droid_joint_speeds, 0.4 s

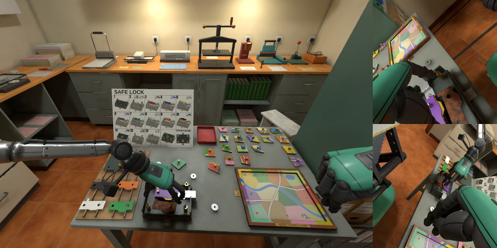R joints 5 59 18 129 107 -102 -49, 296 -260 1082, 0 0 -100, -3 100 0, 0, tips 15 59 118, 24 48 125, 5 40 120, -10 42 60, -21 41 54. L joints 90 58 -113 112 110 -39 -55, 371 118 895, 0 0 -100, 2 100 0, 96, tips 15 12 123, 24 -102 126, 7 -106 126, -10 -40 66, -21 -39 59. Torso joints 326. Base. Head 6 34. Camera 110 10 1397, 80 9 -60, 11 -99 -1

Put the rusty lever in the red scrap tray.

[0.00, 0.00, 0.00, 0.00, 0.00, 0.00, 0.00, 1.00, 0.000, 0.000, 0.000, 0.000, 0.000, 0.000, 0.000, 0.000, 0.000, 0.000, 0.000, 0.000, 0.000, 0.000, 0.000, -0.09, -0.05, 0.00, -0.07, -0.02, 0.06, -0.05, 0.03, 0.000, -0.005, 0.000, 0.000, 0.005, -0.001, 0.000, -0.001, -0.003, 0.003, 0.000, 0.000, 0.002, 0.000, 0.000, 0.000, 0.000, 0.000, 0.000, 0.00, 0.00]
